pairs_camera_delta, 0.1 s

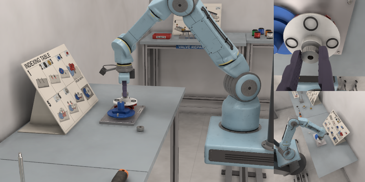R -50 2 1785, 2 96 27, 0 -27 96, 27. Base. Camera 1387, -2 -96 -28

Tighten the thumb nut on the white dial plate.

position x=+6 y=+1 z=-1 rotation rx=+0.2 ry=+24.7 rz=+7.1 grip=-5 | base forward=+0 left=+0 turn_left=+0.0
